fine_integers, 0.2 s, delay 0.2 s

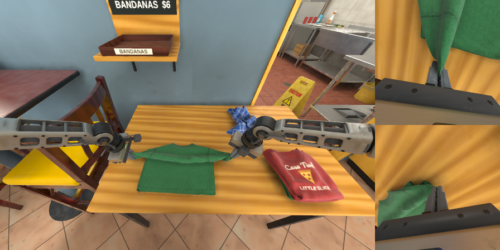R 423 -208 59, 13 18 -98, -48 -85 -22, 2. L 427 252 39, 18 -13 -98, -98 -1 -18, 4. Base. Head 0 45. Camera 121 0 550, 71 0 -71, 0 -100 0
42251,-20788,5897,-28355,7538,-1154,224,42661,25171,3938,-21760,21875,-3409,368,0,0,0,-8,7860

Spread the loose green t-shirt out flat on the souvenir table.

40720,-20853,4212,-28402,7606,-884,401,41118,25157,2430,-22062,22088,-3179,604,1,0,-3,-7,7857
